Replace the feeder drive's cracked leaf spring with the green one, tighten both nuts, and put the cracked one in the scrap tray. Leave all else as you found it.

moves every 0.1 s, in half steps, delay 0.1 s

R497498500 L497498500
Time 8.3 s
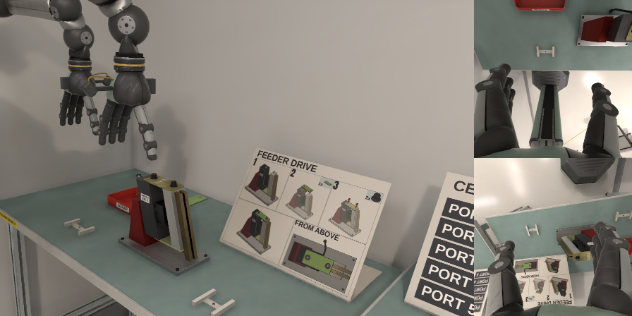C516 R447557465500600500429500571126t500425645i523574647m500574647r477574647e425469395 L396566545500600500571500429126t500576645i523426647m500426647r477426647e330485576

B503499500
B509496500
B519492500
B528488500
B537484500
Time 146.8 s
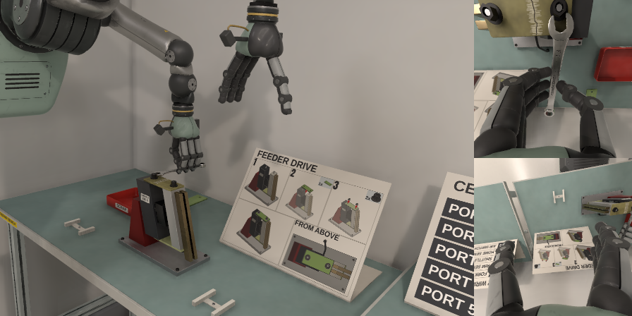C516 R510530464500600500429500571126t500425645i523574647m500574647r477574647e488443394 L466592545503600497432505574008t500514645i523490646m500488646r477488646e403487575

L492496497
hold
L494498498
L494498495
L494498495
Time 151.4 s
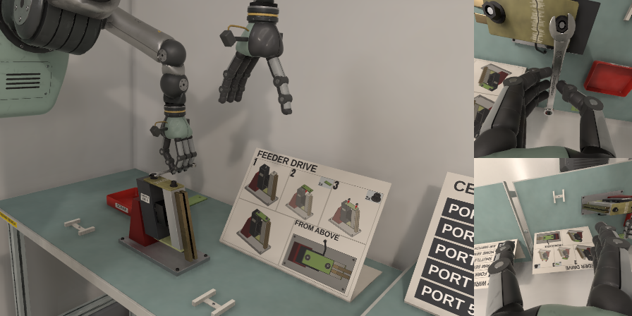C516 R510530464500600500429500571126t500425645i523574647m500574647r477574647e488443394 L461593545504600497419505558008t500514645i523490646m500489646r477487646e399489578

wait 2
L490498500500496500500
L489498501500492500500
L486498502500492500500
L486498502500492500500
hold
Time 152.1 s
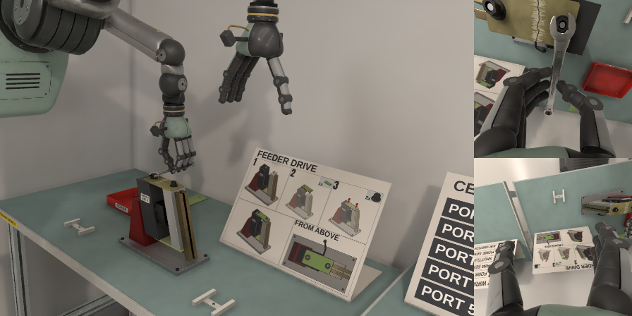C516 R510530464500600500429500571126t500425645i523574647m500574647r477574647e488443393 L460593545504600498416505554008t500514645i523490646m500489646r477487646e398489579

hold
hold
L489500501499492502500
L485500503499484502500
L481500505500482500500
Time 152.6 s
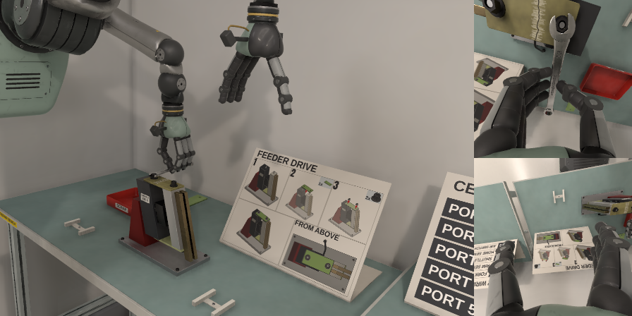C516 R510530464500600500429500571126t500425645i523574647m500574647r477574647e488443394 L460593546504600498414505550008t500514645i523490646m500489646r477487646e397490580

L481498505500482500500t500484493i500512495r500510496e492498507
L482498504500482500500
L485500503500484500500
L489502501500490500500
L493498499500496500500
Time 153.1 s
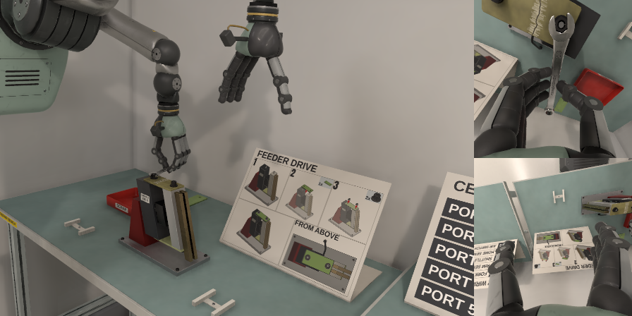C516 R510530464500600500429500571126t500425645i523574647m500574647r477574647e488443394 L456593548504600498407505535008t500514645i523490646m500489646r477487646e394490582

hold
hold
L489498501500492500500
L483498502500484500500
L480498502500482500500
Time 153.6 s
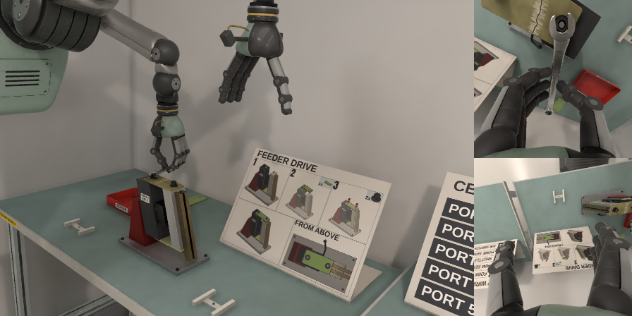C516 R510530464500600500429500571126t500425645i523574647m500574647r477574647e488443394 L455593548504600499405504531008t500514645i523490646m500489646r477487646e394490582

L480498502500482500500
L483500502500482500500
L486500502500484500500
L489498501500490500500
L493498499
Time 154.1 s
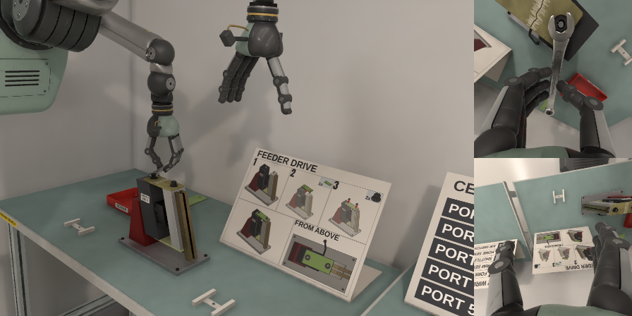C516 R510530464500600500429500571126t500425645i523574647m500574647r477574647e488443394 L452593549504600499401504515008t500514645i523490646m500489646r477488646e391492584

hold
hold
L490500500500492500500
L484500501500484500500
L482498501500482500500
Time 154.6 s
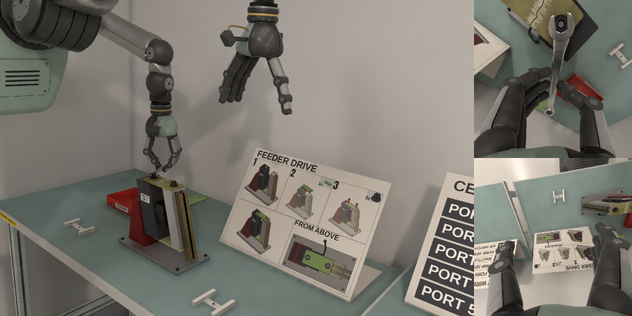C516 R510530464500600500429500571126t500425645i523574647m500574647r477574647e488443394 L451593549504600500400504509008t500514645i523490646m500489646r477488646e390492585

L481496498501482498500
L483498499501482498500
L484498498500484500500
L488498499500490500500
hold
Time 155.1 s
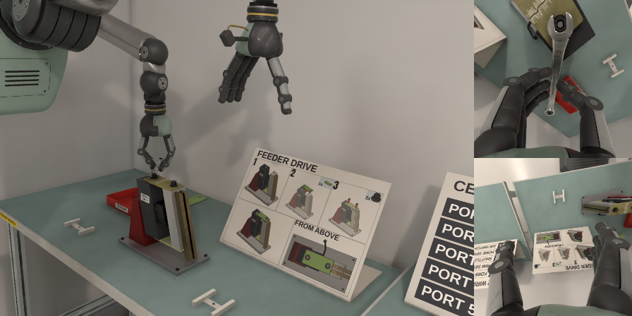C516 R510530464500600500429500571126t500425645i523574647m500574647r477574647e488443394 L447593549505600501400505493008t500514645i523490646m500489646r477488646e387493586

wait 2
L496500502
L496500505
L495498509
L492498514500500500500
L492498517
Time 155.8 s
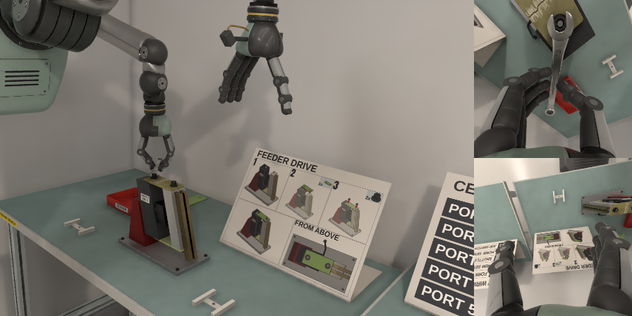C516 R510530464500600500429500571126t500425645i523574647m500574647r477574647e488443394 L447593549505600500400505492008t500514645i523490646m500489646r477488646e387494587

L492498517
L492498517
L495498514
L495498506
hold
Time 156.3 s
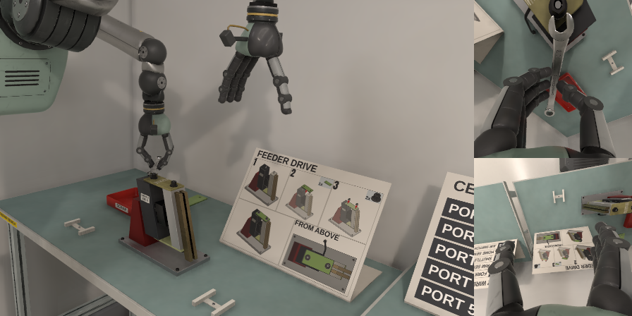C516 R510530464500600500429500570126t500425645i523574647m500574647r477574647e488443394 L446593554504600500400504492008t500514645i523490646m500489646r477488646e384493588

hold
Lm500508497
hold
hold
L499496502500502500500e504492498
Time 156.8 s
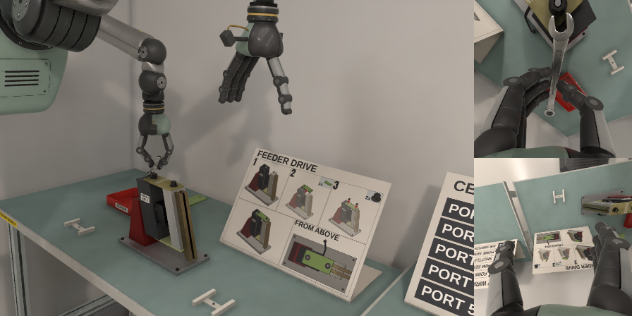C516 R510530464500600500429500571126t500425645i523574647m500574647r477574647e488443394 L446593554504600500400504492008t500514645i523490646m500489646r477488646e384493588

L503496502500506500500
L512496501498510499500
L519494502498516499500
L529492502500522500500
L536490500501526498500
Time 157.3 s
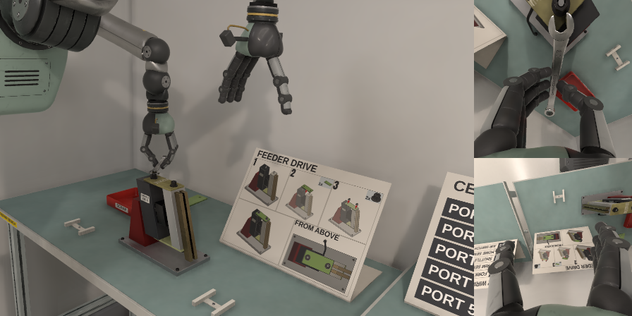C516 R510530464500600500429500571126t500425645i523574647m500574647r477574647e488443394 L449592554505600499400505502008t500514645i523490646m500489646r477488646e386492587

L536492495501528498500
L537494491500530500500
L535494487500528500500
L535494484501528498500
L533498480500528500500
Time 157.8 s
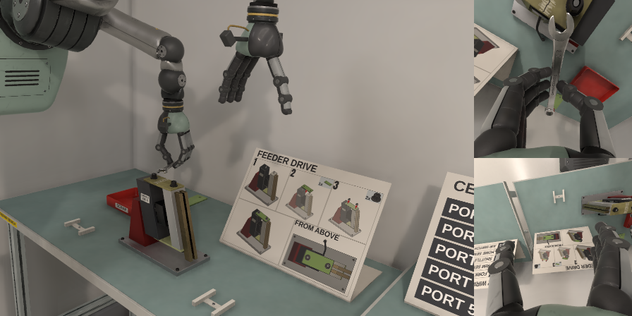C516 R510530464500600500429500571126t500425645i523574647m500574647r477574647e488443394 L460591552504600499404505528008t500514645i523490646m500489646r477488646e394490582

L531498476500528500500e536492470
L533498470500528500500
L540496465501528498500
L543498458500526497500
L545500452498528499500
